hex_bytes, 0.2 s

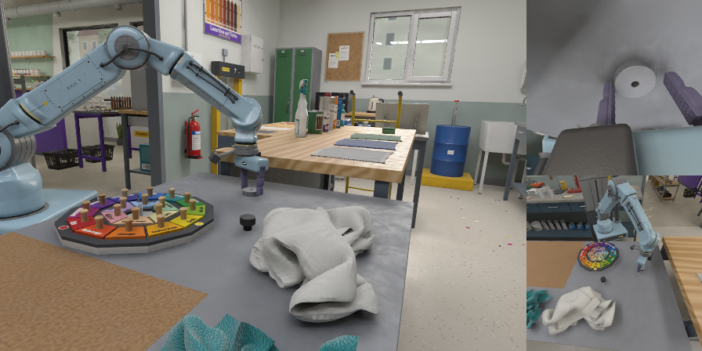R -43 247 925, 1 100 0, 62 -1 -78, 60. Base. Camera 268, 1 23 97, 100 -3 0

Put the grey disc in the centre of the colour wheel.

7FA7FF808800800800293800800800
